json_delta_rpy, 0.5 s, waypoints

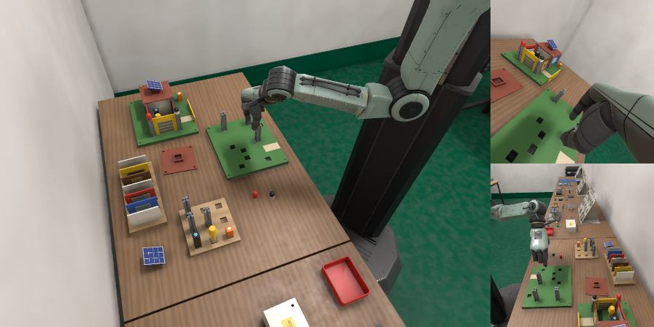R 252 -400 949, 0 -3 -100, -46 -89 2, 15, tips 19 32 149, 20 81 150, 8 52 89, -13 49 79. Base. Camera 914 95 1675, -52 -41 -75, -63 78 1

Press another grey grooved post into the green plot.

{"arm": {"position": {"x": 125.5, "y": 9.4, "z": -0.6}, "rotation": {"roll": 0.8, "pitch": 0.6, "yaw": 32.6}, "thumb": {"thumb_x": -0.1, "thumb_y": 0.1, "thumb_z": 0.0}, "index": {"index_x": -0.5, "index_y": -0.1, "index_z": 0.4}, "middle": {"middle_x": 0.0, "middle_y": 0.2, "middle_z": -0.5}, "ring": {"ring_x": 0.0, "ring_y": 0.1, "ring_z": -0.2}}}
